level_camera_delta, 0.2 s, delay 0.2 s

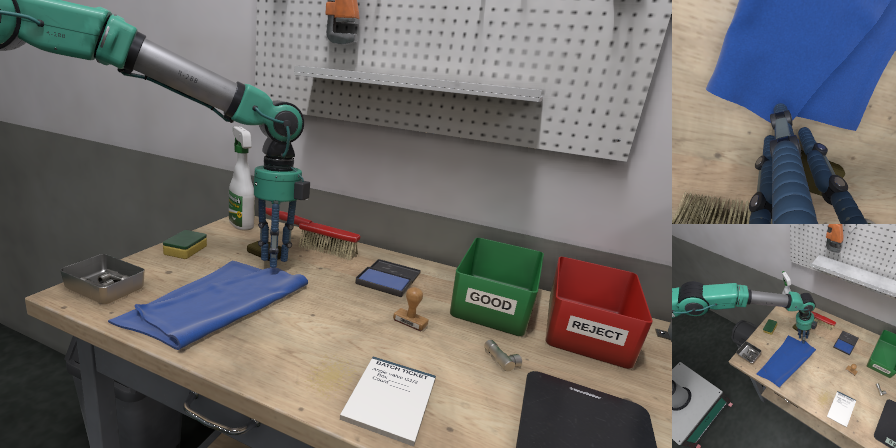R -103 429 947, 0 100 -6, -84 -3 -55, 35. Camera 468, 3 34 94, 100 -8 0

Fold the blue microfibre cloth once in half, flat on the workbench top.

R503519499499503500491
